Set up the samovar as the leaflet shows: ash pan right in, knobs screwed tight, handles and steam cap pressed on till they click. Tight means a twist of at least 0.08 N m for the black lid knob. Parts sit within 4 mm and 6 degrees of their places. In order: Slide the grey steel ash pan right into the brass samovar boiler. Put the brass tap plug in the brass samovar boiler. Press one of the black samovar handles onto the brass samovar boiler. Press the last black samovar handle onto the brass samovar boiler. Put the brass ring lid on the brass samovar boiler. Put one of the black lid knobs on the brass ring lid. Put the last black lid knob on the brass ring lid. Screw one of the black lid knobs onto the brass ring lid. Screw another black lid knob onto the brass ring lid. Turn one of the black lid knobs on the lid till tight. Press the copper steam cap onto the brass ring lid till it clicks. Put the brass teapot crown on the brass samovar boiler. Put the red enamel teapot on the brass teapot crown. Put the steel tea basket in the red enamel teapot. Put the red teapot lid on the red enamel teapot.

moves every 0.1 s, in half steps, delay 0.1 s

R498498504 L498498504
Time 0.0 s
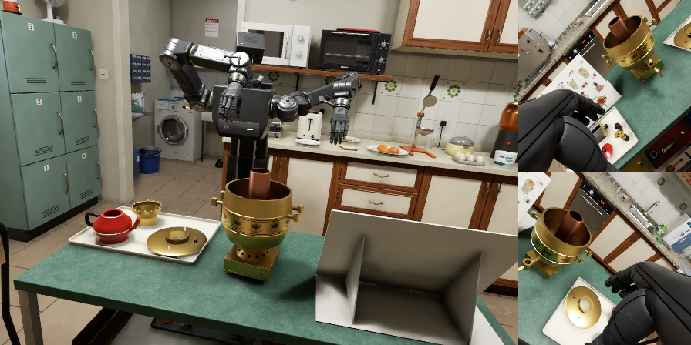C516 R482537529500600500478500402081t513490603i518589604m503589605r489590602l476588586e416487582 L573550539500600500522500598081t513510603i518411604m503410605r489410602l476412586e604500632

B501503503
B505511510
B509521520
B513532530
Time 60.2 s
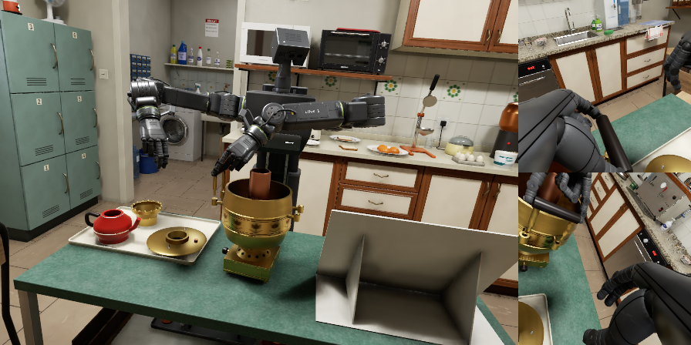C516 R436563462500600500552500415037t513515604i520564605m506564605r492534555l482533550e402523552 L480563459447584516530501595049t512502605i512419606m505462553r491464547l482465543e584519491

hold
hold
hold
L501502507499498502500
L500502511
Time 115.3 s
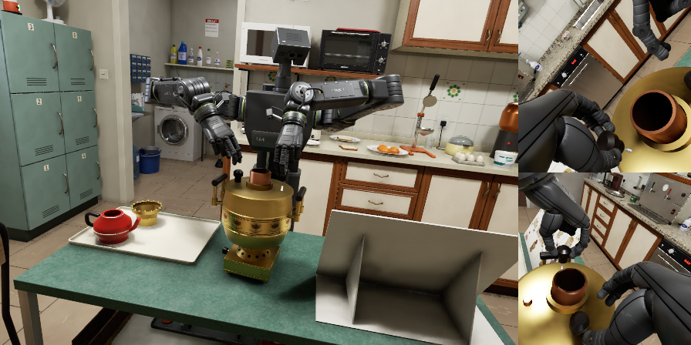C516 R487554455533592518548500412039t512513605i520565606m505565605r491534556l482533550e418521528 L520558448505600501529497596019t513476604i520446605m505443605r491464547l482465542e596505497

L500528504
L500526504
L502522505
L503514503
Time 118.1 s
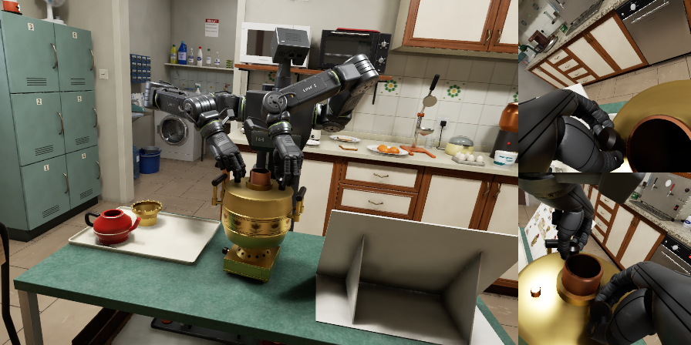C516 R491565456534592518547500412020t513523604i520556605m506557605r492534549l482534544e418524527 L521565448500600500450500587023t513478605i520442606m505442605r491466555l482467550e574494500

Rr500501499l500501499 L503500503500548500500t501484494i499507497m500506497
L503500503500592500500m500507498r500500497l501500498e580502503
L505500504502624501500t501485495i499509498m500508498r500500498l501499498e606510504
L505498504502636501500t501486496r500500498e613526502
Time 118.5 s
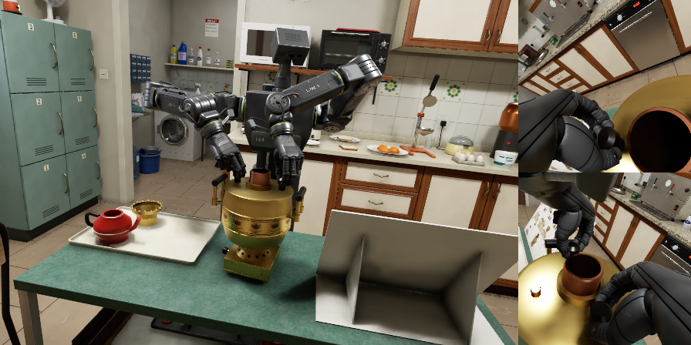C516 R491565456534592518547500412020t513523604i520555605m505556605r492535548l482535543e418524527 L521565448500600500471500596020t513475603i520442605m505442604r491466553l482467548e580494500

Rr500501499 L503498503501638503500r500500498l500500498e608544498
L501500503499636502500r500500498l500500498
L501500503499634502500
L499498502498628504500t501488497i499506499m500506498r500500498
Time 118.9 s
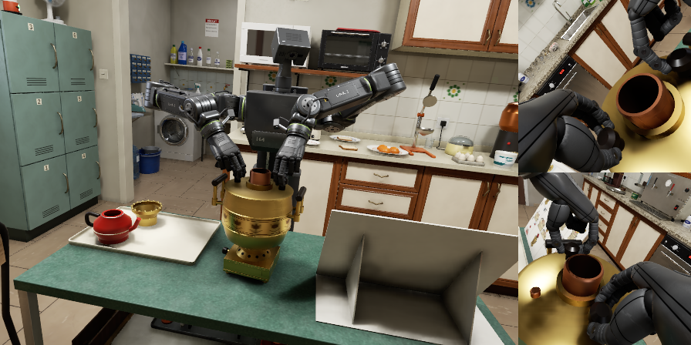C516 R491565456534592518547500412020t512523604i520555605m505556605r492536547l482535542e418524527 L521565449501600501550498587020t513476604i520443605m505443605r491466551l482467545e598499500

L499498502500590504500t500495499i500502500m500502500r500499500
L500500500500540504500t501500500i500499500m500499500r500500501l500500501
L499500502499474502500t500500499i500498500m500498500
L498500504500420500500t500501500i500497500m500497500e470430517
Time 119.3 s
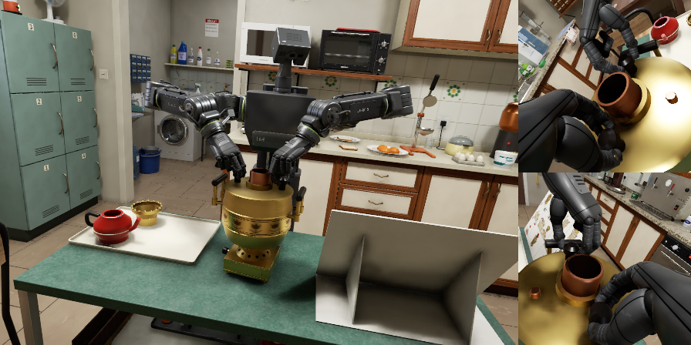C516 R491565456534593518547500412020t512522604i520554605m505556605r492536547l482535542e418524527 L522565448501600500589499546021t513477604i520443605m505443605r492466550l482467545e605512498

L498500504500386500500t500501500i500497500m500497500e446404522
L500498504500370500500t501503500i500496500m500496500e422410518
L502496501497366501500t500503500i500498500e415446504
Rt503516496 L503496499496364500500t500504500r500500502l500500501e405474492
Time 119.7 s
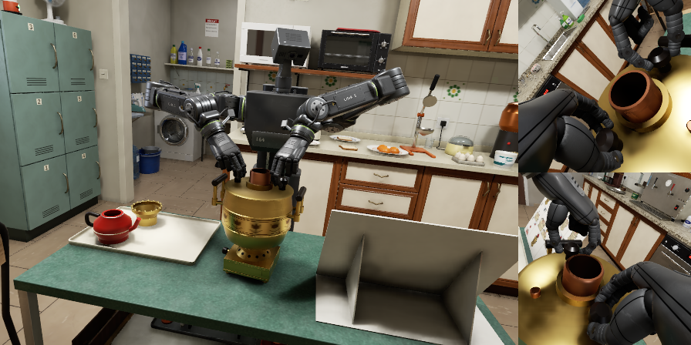C516 R491565456534592518547500412020t512523604i520555605m505556605r492536547l482535542e418524527 L521565449501600502551498586027t513479604i520439605m505439605r492466551l482467546e598499501

L500498500496364498500t500503500i500499500l500501502e388482491
L499498502496366498500t500499500i500501500m500501500r500500504l500501504e377488495
L498496504497398497500t500496500i500506500m500506500e401494497
L500496504497442497500i500510500m500510500e442502498
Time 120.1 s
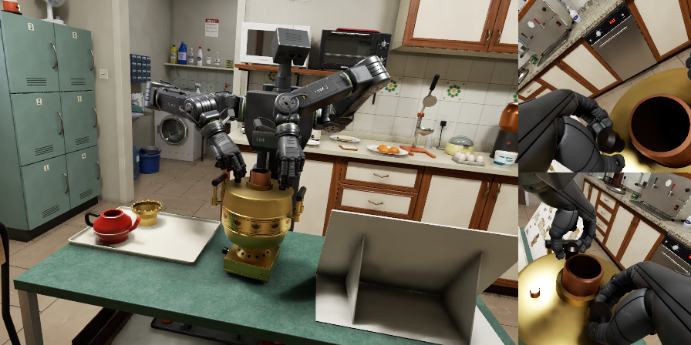C516 R492565456534592518547500412020t513523604i520555605m505556605r492536547l482535542e418524527 L521565448499600501482499598032t513483604i520438605m505438605r492466553l482467547e580494500

Lt500496500i500504500m500504500
L505500502500500500500t500497500i499499500m500499500
L504498502500538500500t500499500i499502500m500501500
L504498502500584500500t500493499i499506499m500506499r500500499l500499499e572500501
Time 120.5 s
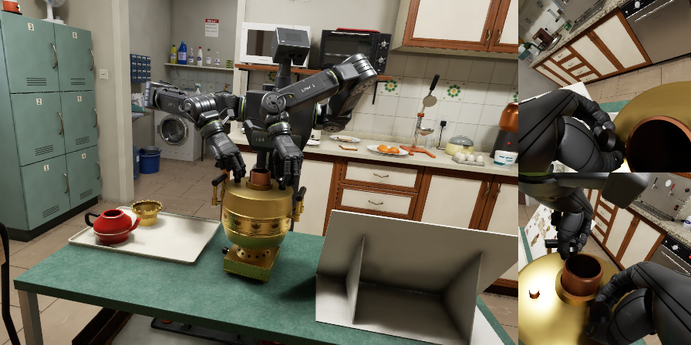C516 R491565456534592518547500412020t513523604i520555605m505556605r492536547l482535542e418524527 L521565448500600500450500586023t513479604i520443605m505443605r492466555l482468550e574494500

L504498502500618500500t501486496i499510498m500509497r500500497l501500498e601508504
L503498503502634501500t501483495m500509497e613522502
L503498503501636503500t501482495i499509498m500509497l501500498e609540501
L501498503501636503500r500500498l501500498
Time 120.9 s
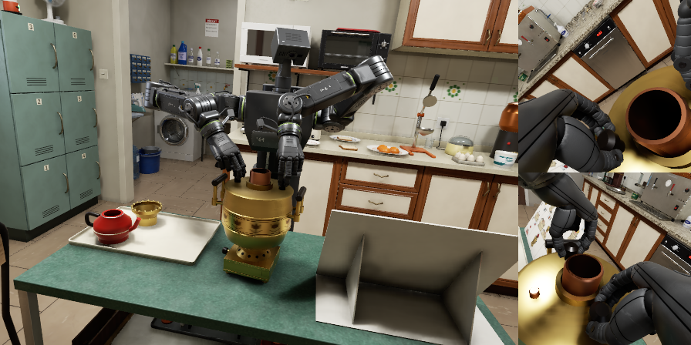C516 R491565456534592518547500412020t513523604i520555605m505556605r492536547l482535542e418524527 L521565448501600501507499600020t513477604i520446605m505445605r492466553l482467548e588494501

Rt501516495m499493497 L501498503498634504500r500500498
L502496501498632504500r500500498l500500498
L502496501498600504500
L502498501500558504500t501482494r500500498l500500498
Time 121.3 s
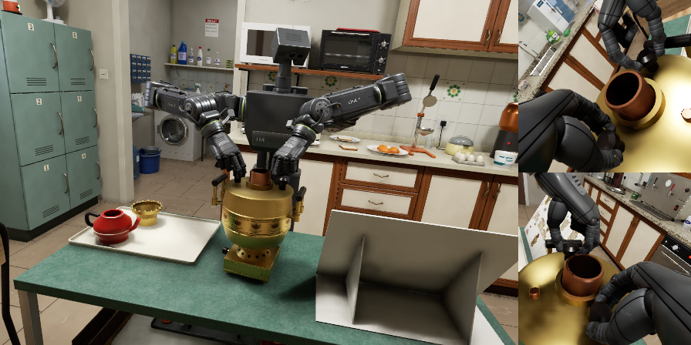C516 R491565456534592518547500412020t513523604i520555605m505556605r492536547l482535542e418524527 L521565449502600501571498571019t513478604i520447606m505445605r492467551l483467546e603506499

hold
hold
Lt501484495r500499499l500499499
Lt500488497i499506498m500506498r500499499
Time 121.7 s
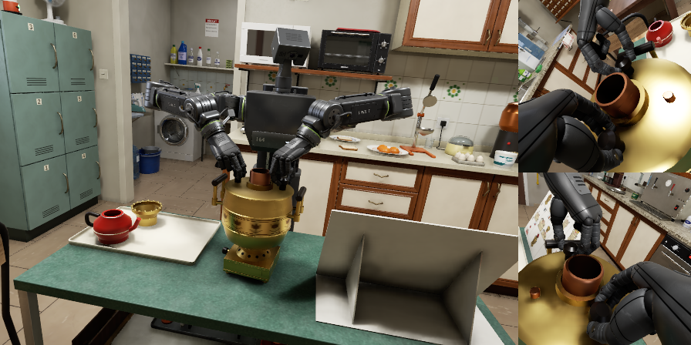C516 R492565456534592518547500412020t513523604i520555605m504556604r492536547l482535542e418524527 L522565448500600500591500542019t513477604i520446606m505445605r492467549l482467544e605513497

Lr500499499
Lr500499499l500499499
L498498504
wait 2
Rt500516495 L499498502500498500500t501488497i499505499r500499499l500499500
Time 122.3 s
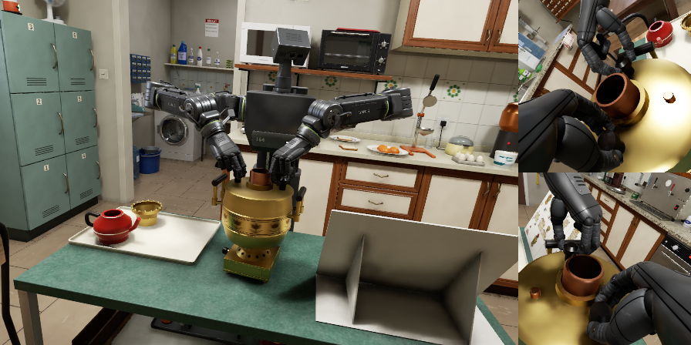C516 R492565456534592518547500412020t513523604i520555605m504556604r492536547l482535542e418524527 L521565449500600501591500542020t513478604i520447605m505445605r492465548l482466543e605513497

L497498501500488500500t500495499i499502499m500503499
L499498502498452499500t500501500i500499500m500499500r500501500l500501500e484454511
L498498504499414497500r500501501l500501500e467418520
L499498506498384499500t501501500i500498500m500498500e444402523
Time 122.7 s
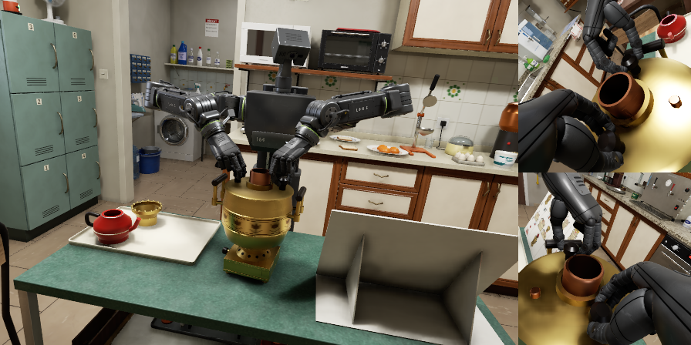C516 R492565456534592518547500412020t512523604i520555605m504556604r492536547l482535542e418524527 L521565448500600501586499550022t512480605i520446605m505445605r492465547l482465543e604510498

L500498504500370500500t501502500i500497500m500498500
L502496501497366501500t500504500i500496500m500496500e417452500
L503496499496364498500t500505500i500492500m500494499r500500502l501501502
L502498501496364498500t500503500r500501505l501501504e384480494
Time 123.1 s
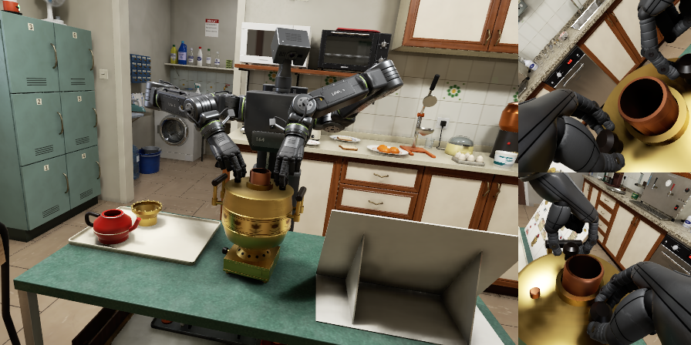C516 R491565456534592518547500412020t512523604i520555605m504556604r492536547l482535542e418524527 L521565449500600502521499598029t513482605i520442605m505440606r492465548l482466543e594496501

L499498502496368498500t500496500i500503500m500503500r500501507l501501507e376488497
L498498504497404497500t500493500i500505500m500510500e406496500
L499498502499446497500i500506500m500511500e446504498
L503498503501482498500t500494500i499506500m500503500
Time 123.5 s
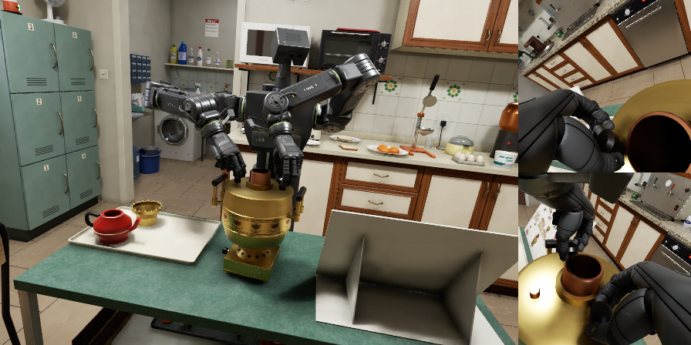C516 R491565456534592518547500412020t512523604i520555605m504556604r492536547l482535542e419524527 L521565448500600500453500588025t513480605i520442605m505442606r492467555l483467550e576493500

L503498503500504500500t500499500i500503500
L503500503500544500500t501493498i499502499m500504498
L503500503500588500500t501487496i499505498m500509497r500500498l500500498e574500500
L505500504500620500500e604508503
